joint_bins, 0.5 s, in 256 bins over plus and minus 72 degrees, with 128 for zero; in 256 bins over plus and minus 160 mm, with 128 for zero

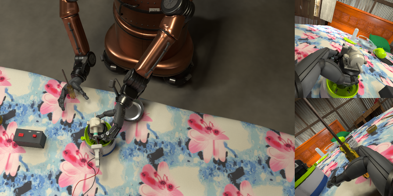R joints 32 109 21 52 -43 -65 67, 658 -155 50, 79 61 3, 61 -79 3, 81, tips 12 -10 103, 18 89 104, 3 89 105, -10 90 102. L joints 10 103 35 34 -31 -20 44, 773 -6 138, 55 -76 -34, -81 -59 -1, 56, tips 12 -3 105, 17 -71 106, 3 -72 105, -11 -76 102. Torso joints 8. Camera 1172 264 1273, -44 -11 -89, -25 97 1

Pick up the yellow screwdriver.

127 129 128 126 128 129 128 254 128 128 128 128 125 129 128 123 129 128 124 129 128 128 128 128 128 128 128 129 128 128 128 128 128 128 128 128 128 128 128 128 128
